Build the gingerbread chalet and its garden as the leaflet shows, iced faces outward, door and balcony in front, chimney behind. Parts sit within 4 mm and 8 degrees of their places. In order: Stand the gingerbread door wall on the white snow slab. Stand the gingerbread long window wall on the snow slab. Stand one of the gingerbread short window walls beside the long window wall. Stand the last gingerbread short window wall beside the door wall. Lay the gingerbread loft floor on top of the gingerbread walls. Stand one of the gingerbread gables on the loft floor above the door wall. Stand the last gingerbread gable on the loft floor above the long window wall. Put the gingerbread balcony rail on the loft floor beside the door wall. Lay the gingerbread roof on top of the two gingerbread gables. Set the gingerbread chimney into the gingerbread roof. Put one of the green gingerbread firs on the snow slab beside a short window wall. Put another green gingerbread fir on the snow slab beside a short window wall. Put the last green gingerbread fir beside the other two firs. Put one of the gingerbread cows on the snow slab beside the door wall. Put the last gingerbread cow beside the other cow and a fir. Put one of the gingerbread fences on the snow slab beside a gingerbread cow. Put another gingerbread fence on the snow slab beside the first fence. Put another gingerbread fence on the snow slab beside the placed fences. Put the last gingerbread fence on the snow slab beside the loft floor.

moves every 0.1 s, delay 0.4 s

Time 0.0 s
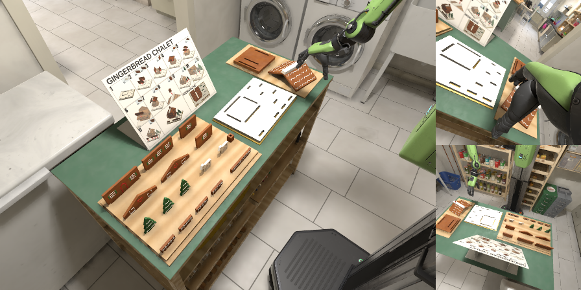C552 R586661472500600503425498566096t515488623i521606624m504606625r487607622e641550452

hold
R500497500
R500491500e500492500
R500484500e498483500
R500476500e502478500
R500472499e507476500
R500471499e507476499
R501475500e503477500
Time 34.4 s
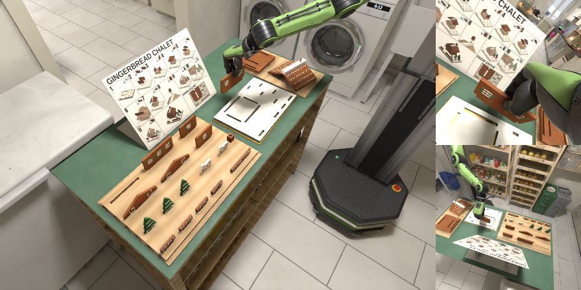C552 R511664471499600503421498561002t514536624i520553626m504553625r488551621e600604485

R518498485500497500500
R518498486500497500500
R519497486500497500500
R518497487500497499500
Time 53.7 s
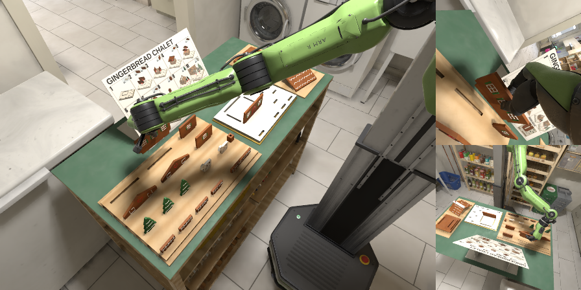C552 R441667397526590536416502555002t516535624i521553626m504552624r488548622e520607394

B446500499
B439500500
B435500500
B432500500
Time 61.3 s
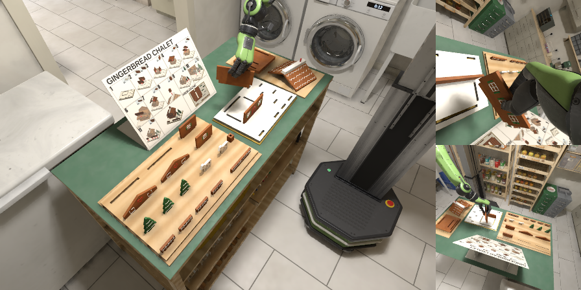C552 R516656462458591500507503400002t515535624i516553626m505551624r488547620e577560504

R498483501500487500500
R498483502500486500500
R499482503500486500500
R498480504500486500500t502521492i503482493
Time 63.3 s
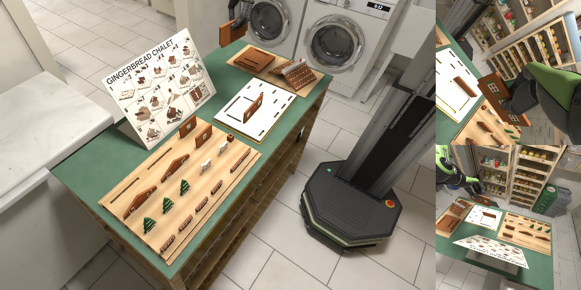C552 R514613471477591465587503450002t515535624i517553626m505552625r488549621e568548485

hold
R501499501501500499500
R502497501502500498500t501520492i502481492
R502493501502499498500
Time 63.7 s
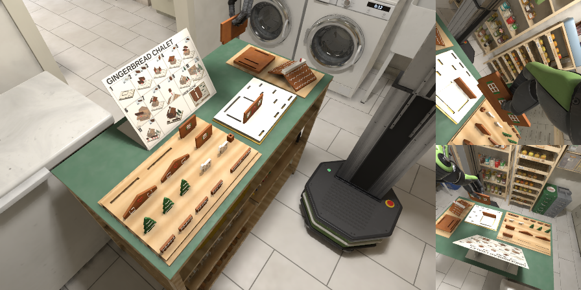C552 R514610471478591464589503454002t515535624i517553626m505552625r488549621e567547484

R501489501502497498500i501483493r500498499
R501485501502496499500t501522492i497490496
R501483501501496500500i496494498r501495498
R501486501500497500500
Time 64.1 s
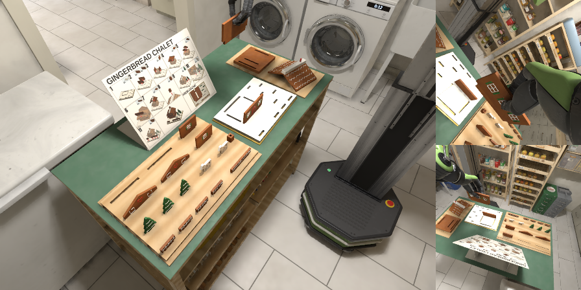C552 R514610472480592466589502454002t515535624i521552626m505552625r488550621e567547483

R501490501500498500500i497487495
R500494500t500520492i497484493
hold
hold
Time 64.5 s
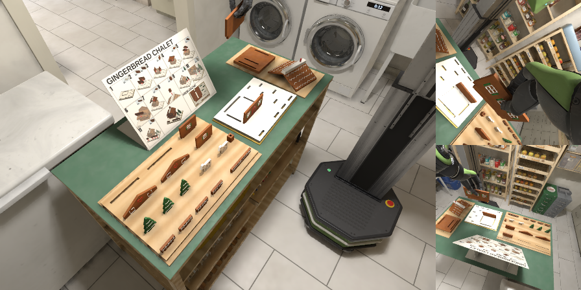C552 R515603472483593466591502459002t516535624i523554627m505552625r487551621e566547480

R501500500i500483493
hold
Rt501519493i501481492
R500500500
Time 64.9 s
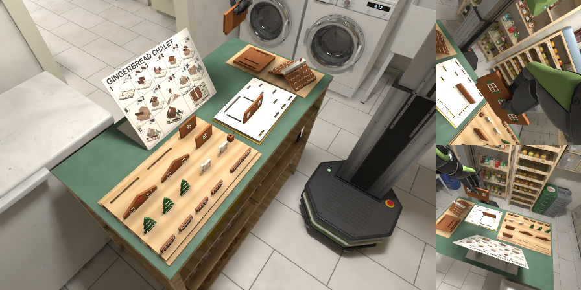C552 R514602472483593466592502460002t516536624i519554626m505552625r488549621e566547480

R500503500e500504500
R500507499t499522492i495491497r501495497e500508500
R501511500i495496499e500512500
R500514500t500524491i495494498e500515500
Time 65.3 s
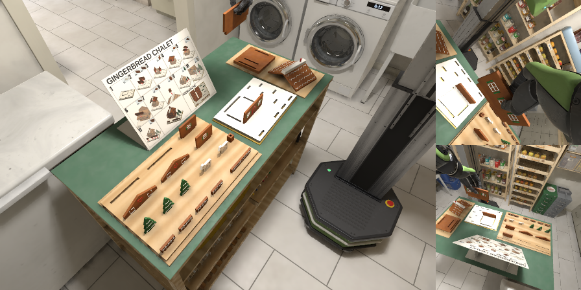C552 R515602473483593466592502460002t516535624i523553626m505552625r488550621e566547480

R500517500t500521492i497486495r500497498e500519500
R500520499e500521500
R500524499i498485494r500498499e500522500
R501527500e500523501
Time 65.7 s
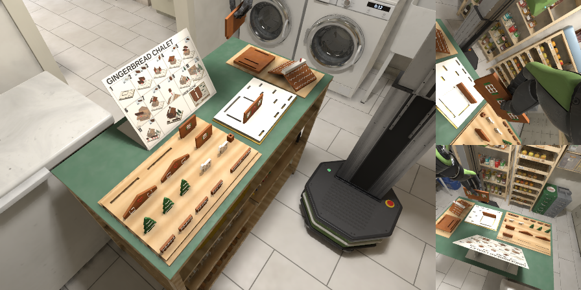C552 R515606473483593466592502460003t516535625i522553627m505552625r488550621e566550480

R501526500e500522501
R500522500i500483493e500521500
R500520500e500521500
R500519500e500521500
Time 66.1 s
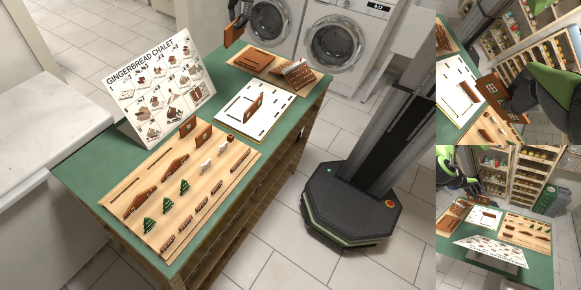C552 R515615472483593466592502460002t516535625i520553626m505552625r488549620e566558480

R500520500e500521500
R500521500e500521500
R500521500e500521500
R500521500e500521500
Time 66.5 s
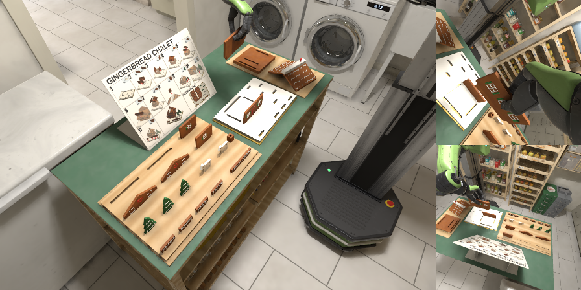C552 R515625473483593466592502460002t516535624i519553626m505552625r488549620e566568480

R500522500e500521500
R500521499e500521500
R500521500e500521500
R500520500e500521500
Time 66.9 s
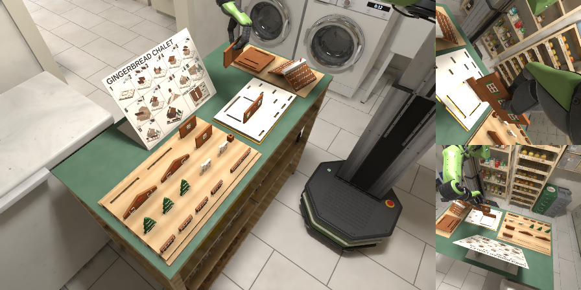C552 R515634473483593466592502460002t516535624i519553626m505552625r488549620e566577480

R500520500e500521500
R500521500e500521500
R500520499e500521500
R501521500e500521500
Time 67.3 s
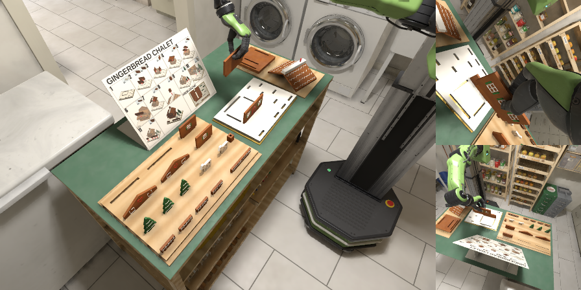C552 R515644473483593466592502460002t516535624i519553626m505552625r488549620e566586480

R500520500e500521500
R500522500e500522500
R500522500e500522500
R500521500e500521500
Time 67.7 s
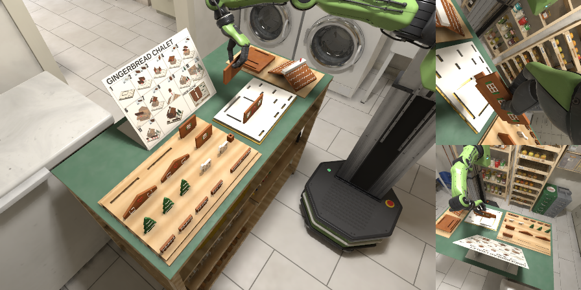C552 R515653472483593466592502460002t516535624i519553626m505552625r488549620e566596480

R500520500e500521500
R500521500e500522500
R500523499e500522500
R500522499e500522500
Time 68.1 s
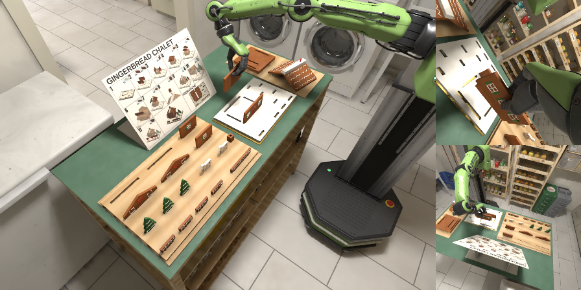C552 R515662473483593466592502460002t516535624i519553626m505552625r488549620e566605480

R500522500e500522500
R500521500e500522500
R500521500t499520492e500522500
R500518500e500521499
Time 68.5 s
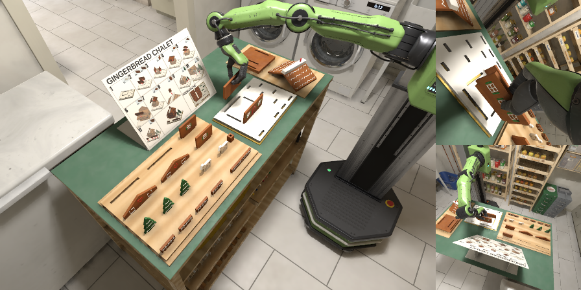C552 R515672472483593466592502460002t516535624i519553626m505552625r488549620e566615480

R500515500e500520499
R501511500e500515499
R501507500e500509500
R500504499e500504500
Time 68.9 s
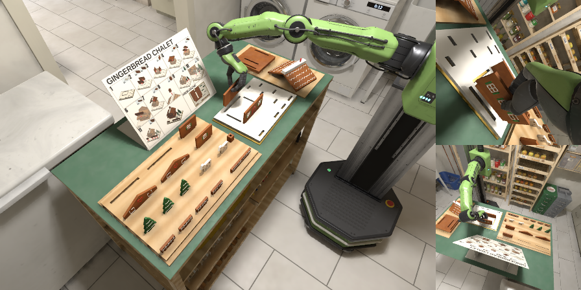C552 R515681473483593466592502460002t515535624i519553626m505552625r488550620e566624480

hold
hold
hold
R501500500
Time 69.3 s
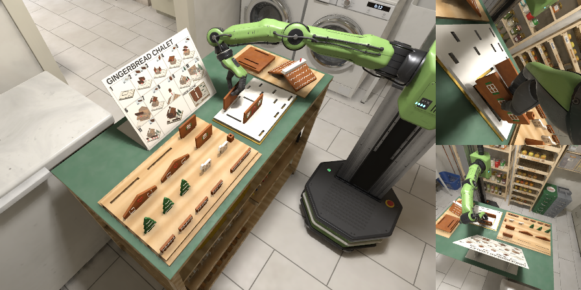C552 R515685473484593466592502460002t515535624i519553626m505552625r488550620e566631480

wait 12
Rt501520493m500497498
hold
hold
hold
hold
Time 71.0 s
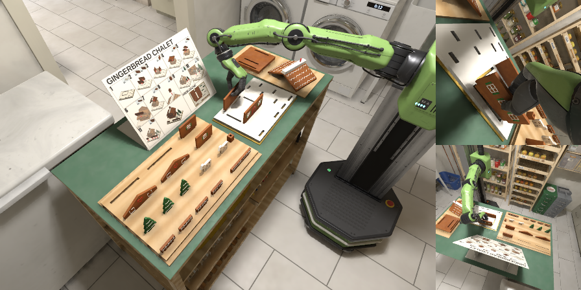C552 R515686472484593466592502460002t515535624i519553626m505552625r488550620e566631480

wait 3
R500500500
R500500500500501500500
R500501500500502500500
R500501500499503500500
R501501500499503499500
R501501499500503499500
R500501499500502500500
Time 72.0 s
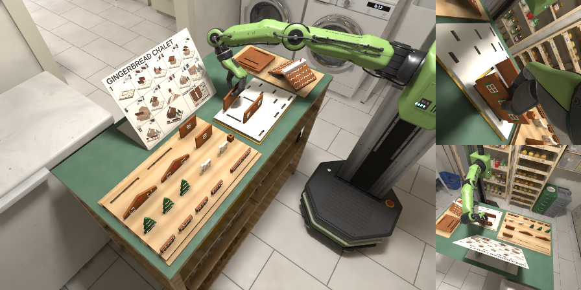C552 R515686472483593466591502460002t515535625i519553626m504552624r488550620e566631480

R500501499500502500500
hold
hold
hold
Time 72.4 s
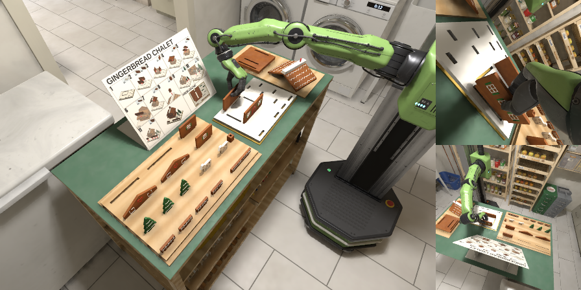C552 R515687472483593466590500456002t515535625i519553626m504552624r488550620e566631481

hold
hold
hold
R500499499
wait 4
R501500500
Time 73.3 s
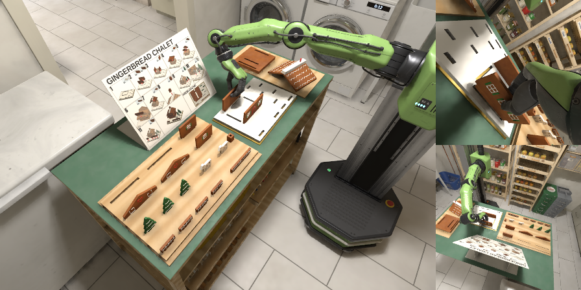C552 R514687472482593467589500454002t515535625i519553626m504552624r488550620e567631481

R501501500
R501502500
R500503500e500504501
R500504500e500506501
R500504500e500505500
R500503500e500504500
R501504500e500505501
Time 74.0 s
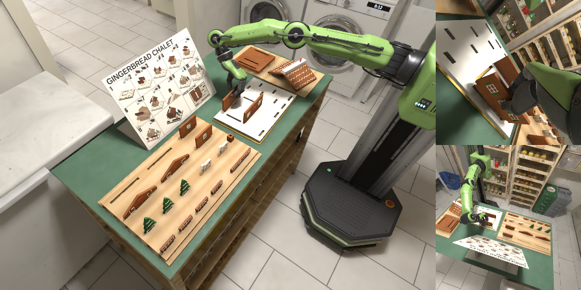C552 R515687472483593467589500454002t515535625i519553626m504552624r488550620e567631481

R501504500e500505501
R500504500e500505501
R500504499e500504500
R500503499e500504500
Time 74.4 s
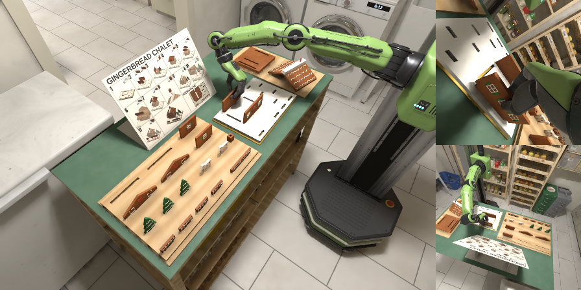C552 R514689472482593467589500454002t515535625i519553626m504552624r488550620e567633481

R501502500
hold
R500501499
hold
